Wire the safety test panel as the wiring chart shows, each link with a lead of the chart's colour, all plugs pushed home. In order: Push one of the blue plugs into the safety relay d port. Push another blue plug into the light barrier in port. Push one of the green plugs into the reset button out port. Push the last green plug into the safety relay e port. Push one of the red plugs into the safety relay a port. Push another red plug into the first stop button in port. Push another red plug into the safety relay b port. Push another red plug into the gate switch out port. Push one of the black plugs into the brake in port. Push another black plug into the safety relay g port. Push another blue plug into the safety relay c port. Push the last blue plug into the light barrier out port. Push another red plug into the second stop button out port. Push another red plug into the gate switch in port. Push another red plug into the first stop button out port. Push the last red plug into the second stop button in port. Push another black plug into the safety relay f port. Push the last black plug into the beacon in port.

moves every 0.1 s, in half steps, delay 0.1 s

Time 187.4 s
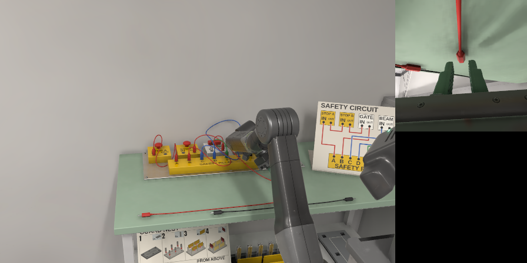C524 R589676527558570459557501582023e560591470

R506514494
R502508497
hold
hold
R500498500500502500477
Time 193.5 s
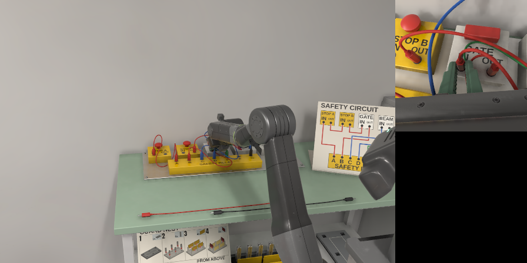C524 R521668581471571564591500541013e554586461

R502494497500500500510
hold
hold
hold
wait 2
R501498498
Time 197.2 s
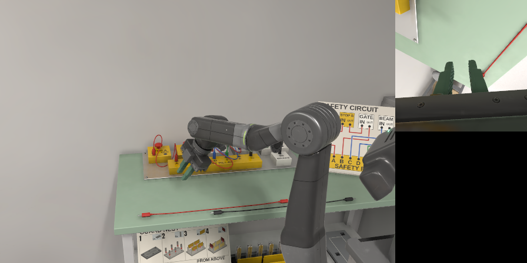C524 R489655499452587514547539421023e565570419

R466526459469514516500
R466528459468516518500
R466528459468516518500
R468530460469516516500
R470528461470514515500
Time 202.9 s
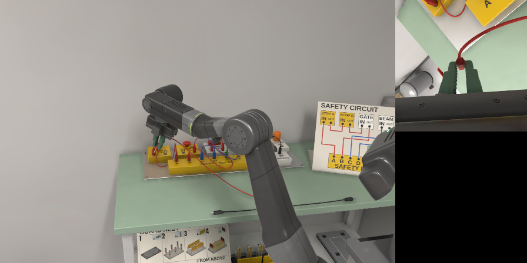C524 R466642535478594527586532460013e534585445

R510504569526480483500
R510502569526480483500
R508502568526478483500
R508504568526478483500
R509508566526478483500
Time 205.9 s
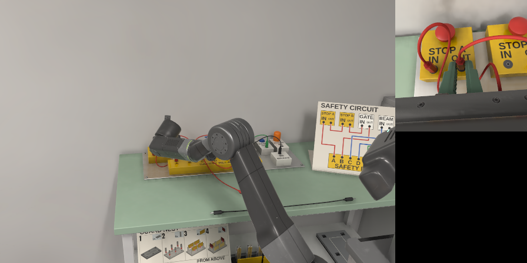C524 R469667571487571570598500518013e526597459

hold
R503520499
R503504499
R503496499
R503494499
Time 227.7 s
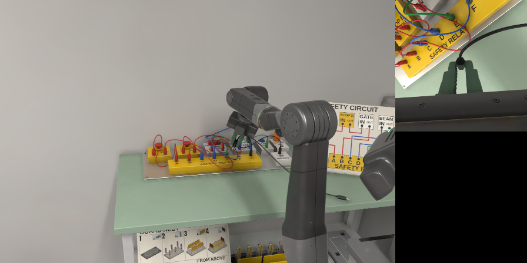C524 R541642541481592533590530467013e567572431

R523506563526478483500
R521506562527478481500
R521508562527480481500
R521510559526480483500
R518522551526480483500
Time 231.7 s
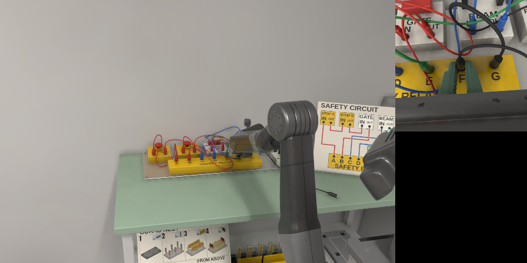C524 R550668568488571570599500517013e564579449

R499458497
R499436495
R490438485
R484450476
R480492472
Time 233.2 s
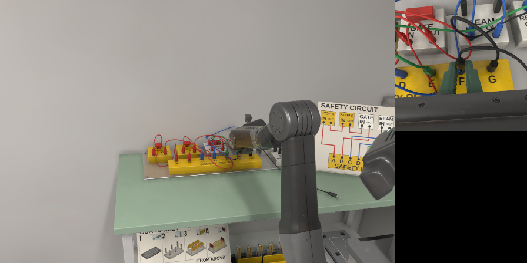C524 R550663568488571569598500517013e564578447

hold
hold
hold
R501502498
R501506498
R501510498
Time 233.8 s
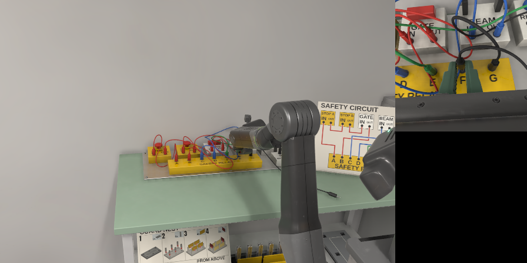C524 R550664568488571569598500517013e564578447

R499514497
R499518497
R499522497
R499526497
R499526497
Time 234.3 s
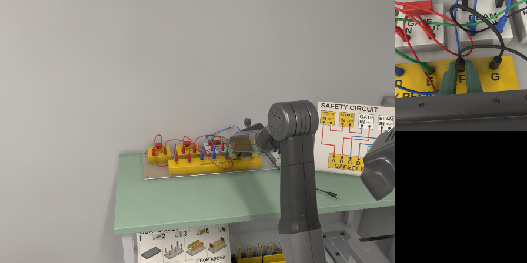C524 R550667568488570570598500517013e564578448

R499524497
hold
R499506497
R499496497
hold
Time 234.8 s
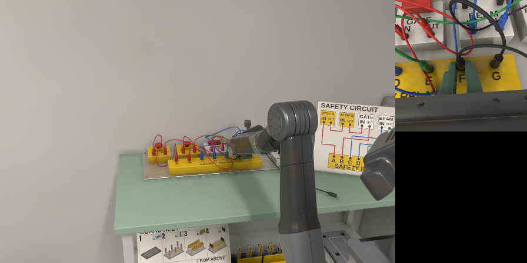C524 R550668568488570570598500517013e564579449

R499494497
hold
hold
R499494497502500501510
hold
hold
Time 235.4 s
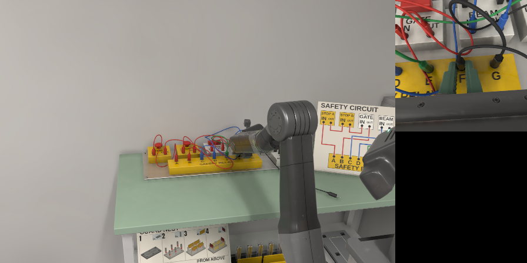C524 R550668568488571569599500517013e564579449

hold
hold
R501502498
R503496495
R504484489
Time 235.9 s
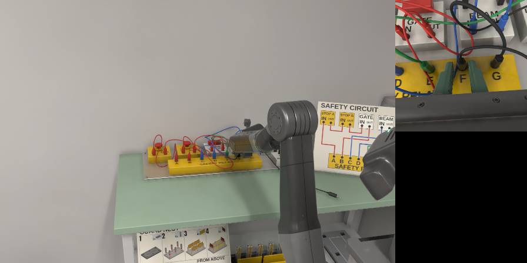C524 R550668568488571570599500517023e564578449

R503468479499498497500
R506450466500496496500
R509434454502492492500
R510426445502484485500
R510426441502480480500
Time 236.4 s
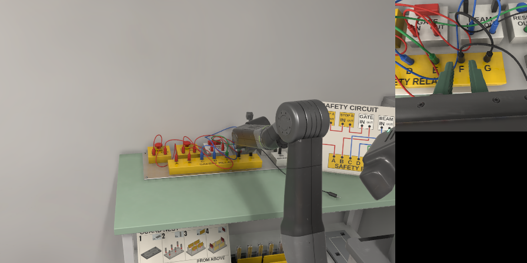C524 R551656560488571570597495522023e566574438

R514424438503478479500
R524430440503478479500
R540442445503480479500
R560458454501484482500
R577474462498488487500
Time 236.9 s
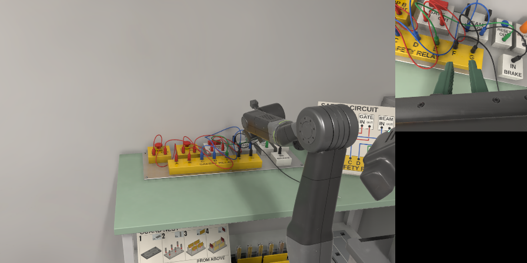C524 R558638544488571570589476540023e573570417

R580488469492490486500
R569504474484492484500
R557516478477496484500
R550524483471498482500
R545528483469500481500
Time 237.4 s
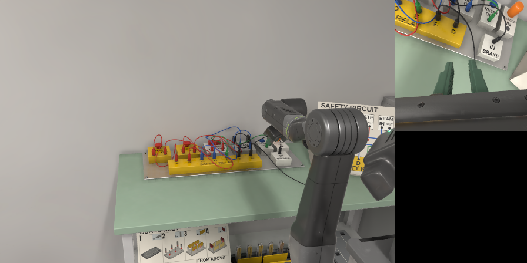C524 R577638537493580559581470550023e576569412

R545530483467500480500
R545528483467498480500
R545528483467498480500
R545528483467498480500
R544528482469498481500
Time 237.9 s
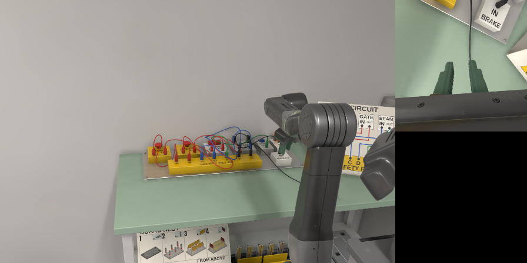C524 R589646532508594533576473560023e575570422

R545526483469500481500
R546526481467500480500
R546528481467498480500
R544528482467498480500
R544526482469498481500
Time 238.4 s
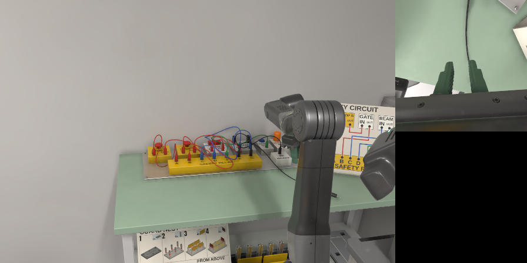C524 R601653528524597504570480568023e575573435

R546526481469498481500
R546526481467498480500
R544526482467498480500
R542528481467498480500
R544530482469498481500
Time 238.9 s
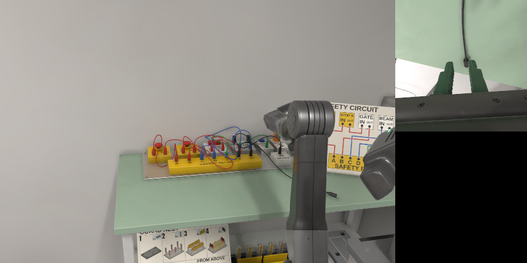C524 R613661523540588477566489574023e576578450

R541530483469498481500
R538528483471498482500
R532522486476498486500
R522514490483500490500
R511506493491500492500
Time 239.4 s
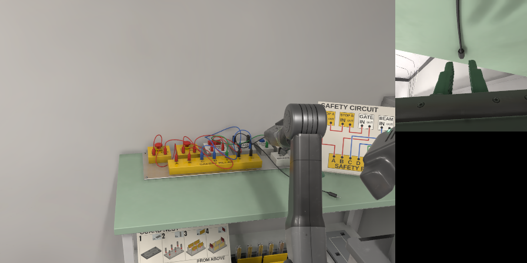C524 R623668519553573456564500577023e577585463

R505502496
hold
hold
hold
R508506491500502500500
R519514481
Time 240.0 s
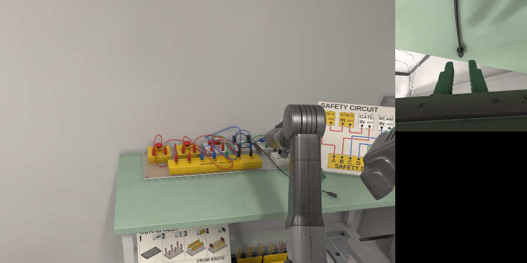C524 R624669519554570454564500577023e577586465

R532522470500504500500
R538528464500506500500
R530532469500506500500
R519530481
R508522491
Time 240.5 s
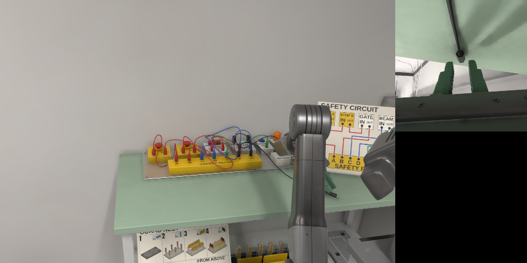C524 R632676512552570452568500574023e581586465

R503514495
R500506496
hold
hold
R501498498500500500477
hold
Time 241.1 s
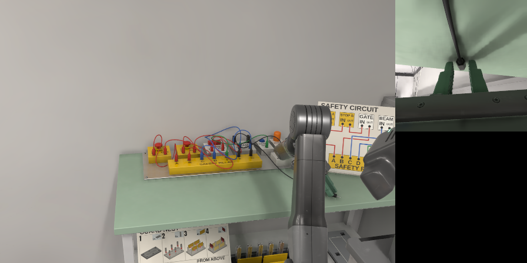C524 R633679511552570452568500574023e582587466

hold
R498500499
hold
hold
R498488499502500501500
R497472501
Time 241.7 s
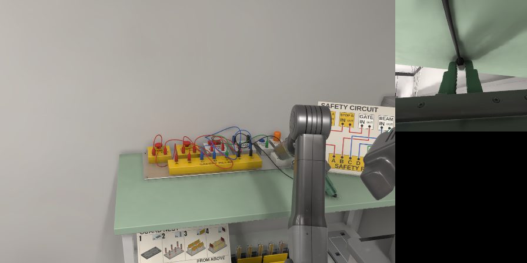C524 R633679511553570452568500574013e582587466

R496452507507502504500
R491440518512506507500
R489432531521508512500
R484432542527510514500
R480434549530512516500
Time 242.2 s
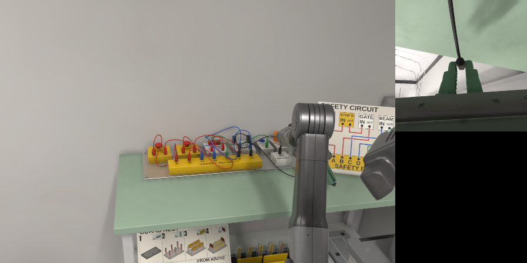C524 R632666515547577457570497571013e582584460

R479438555532512517500
R478444559532512517500
R475452564532512517500
R475456569532510517500
R474460571532510517500
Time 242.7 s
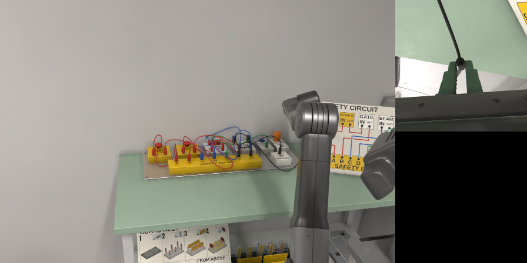C524 R626651531530593477579490561013e582582457

R474462571534512518500
R474466571533512520500
R473476572534512518500
R471488576532512517500
R469498579532510517500
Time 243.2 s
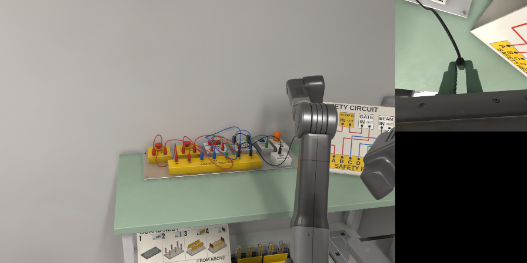C524 R619642551513599503587487548013e583584461

R470504580534510518500
R470506580534512518500
R470506580534512518500
R470506580534512518500
R470508577534512518500
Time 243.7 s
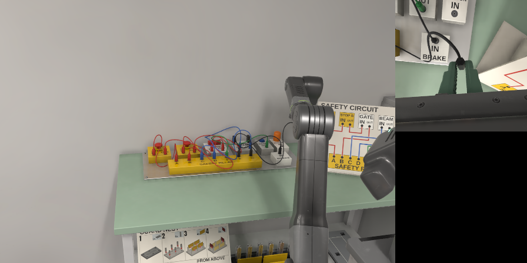C524 R611643573500595532593489535013e584587466

R473516572532512517500
R475528564532510517500
R480546549532510517500
R487560534530510516500
R492564521525510513500
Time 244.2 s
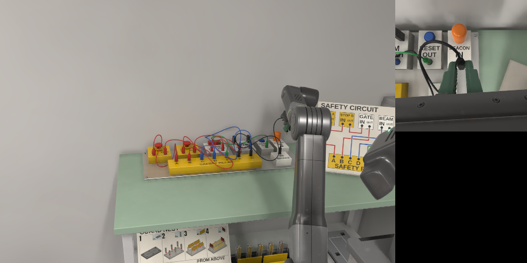C524 R605649592490581558597496523013e584589469

R496560511516508508500
R496544502510504503500
R498526499
hold
R499502497
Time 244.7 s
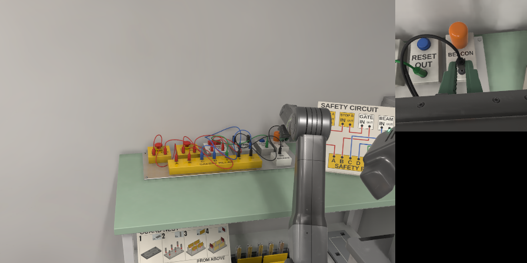C524 R604663595488571569599500517013e584590470

hold
hold
hold
hold
R499500497
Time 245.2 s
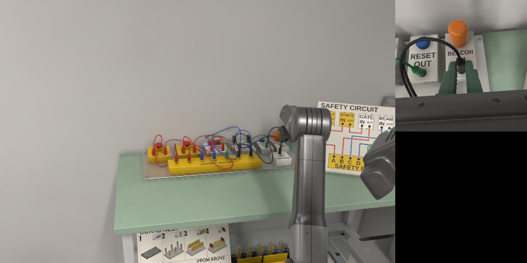C524 R604663595488572569599500517013e584590470

R497504498
R497510498
R499514497
R499518497
R499522497
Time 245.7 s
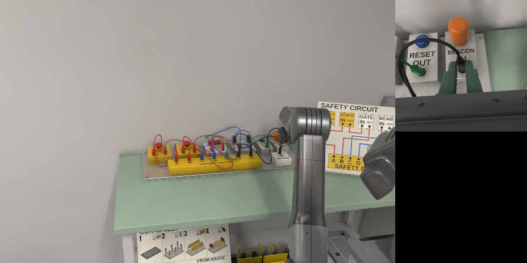C524 R603665595488571569599500517013e584591471

R499526497
R499524497
R500524500
R500520500
R498504499
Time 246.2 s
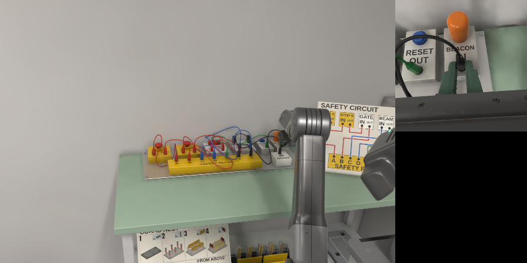C524 R603668595488570570599499517013e584591472

R499496497
R499494497
hold
R499492497
hold
R499494497500500500510
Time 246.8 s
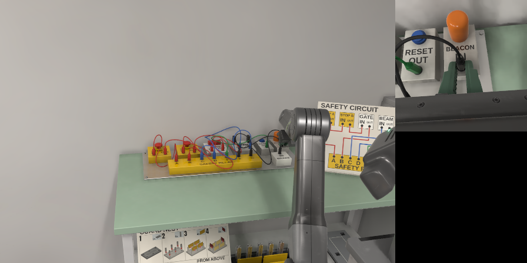C524 R603668595488572569599500517013e584591472

hold
hold
hold
R499498497
R500490493
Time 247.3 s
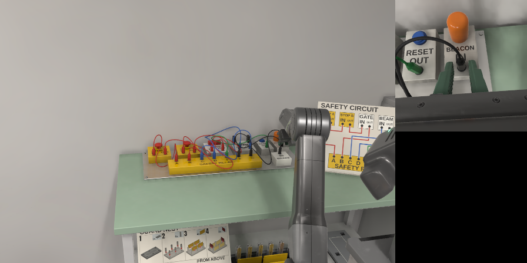C524 R603667595488572569599500517023e584591472

R502476485
R504456470
R507438457
R507426446
R509420438
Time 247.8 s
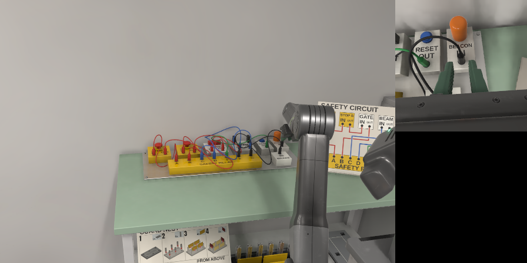C524 R605657588488572569599500517023e584587465

R509420431
R507426427
R497440419
R489456409
R480470402
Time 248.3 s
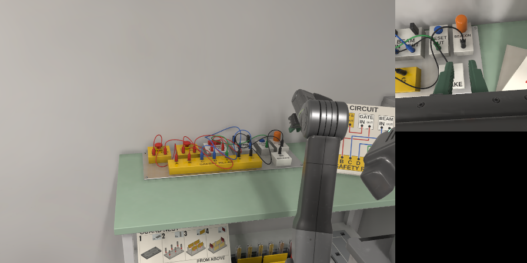C524 R606639569488572569599500517023e583576445

R475480398500498500540
R465486402500498500540
R454490409500500500540
R436494420500500500540
R424498429500500500540
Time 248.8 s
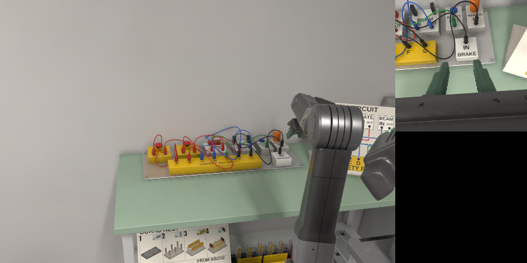C524 R596634543488571569598500517048e578570419

R415498435500500500540
R413498439499500502540
R416500442499500502540
R421500448500500500535
R440500459
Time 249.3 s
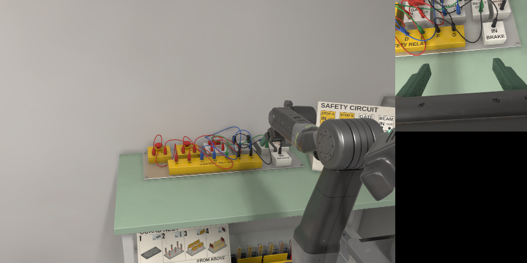C524 R574634527488571570599500517107e577570398

R462500475
R481500489
hold
hold
hold
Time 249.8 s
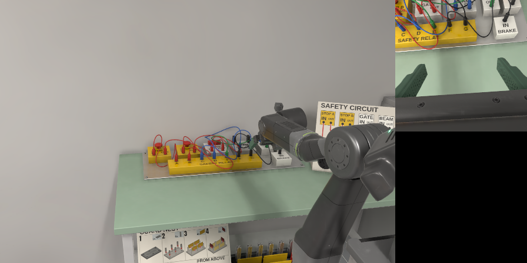C524 R567634522488571570599500517110e580570392

hold
hold
R501502503
hold
hold
hold
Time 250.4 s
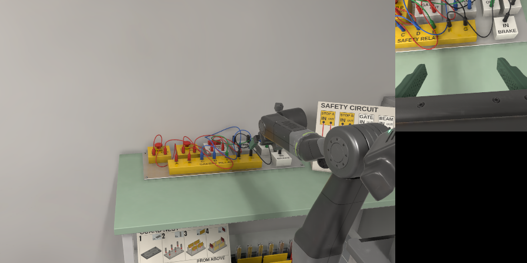C524 R567634522488571569599500517110e580570392

hold
hold
hold
hold
hold
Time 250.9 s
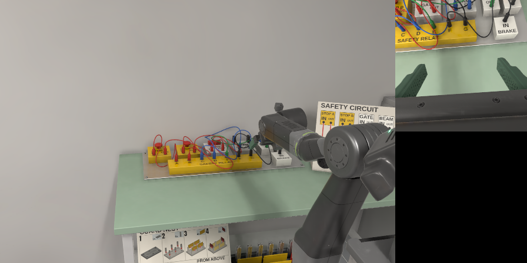C524 R567634522488571569599500517110e580570392

hold
hold
hold
hold
hold
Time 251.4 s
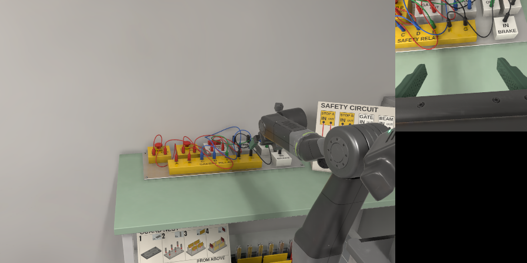C524 R567634522488571569599500517110e580570392

done
